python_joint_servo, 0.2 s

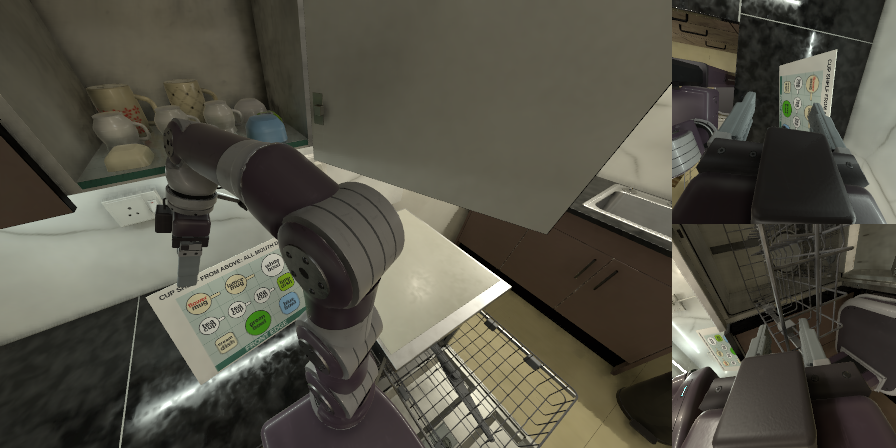R joints 29 97 21 54 -121 -72 97, 370 -152 681, 1 93 -38, -1 -38 -93, 42. L joints 109 3 -15 106 157 -80 -108, -122 452 1292, -41 0 -91, 2 100 -1, 78. Torso joints 732. Base. Head 60 40. Camera -17 74 1618, 38 66 -64, 87 -50 0
right.servo_j([0.505, 1.700, 0.361, 0.950, -2.106, -1.250, 1.695])
right.gripper.move(0.042)
left.servo_j([1.905, 0.047, -0.264, 1.842, 2.737, -1.390, -1.876])
left.gripper.move(0.078)
torso.move(0.732)
base.move(0.000, 0.000, 0.000)
head.move(1.047, 0.699)

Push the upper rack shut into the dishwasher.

right.servo_j([0.505, 1.696, 0.365, 0.953, -2.103, -1.246, 1.689])
head.move(1.046, 0.698)
